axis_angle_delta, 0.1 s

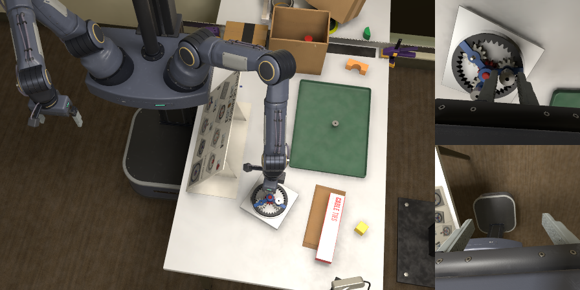R 409 -176 439, 0 0 -100, 0 -100 0, 110. L 403 491 69, -1 0 -100, -100 10 1, 30. Base. Camera 1100 454 1792, -44 -9 -90, -13 99 -4

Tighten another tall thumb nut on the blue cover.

right position: 0.0 0.0 0.0; rotation: 0.71 -0.70 0.01 0.1
left position: 0.0 0.0 0.0; rotation: 0.01 0.00 1.00 27.1
base: 0.0 0.0 0.0
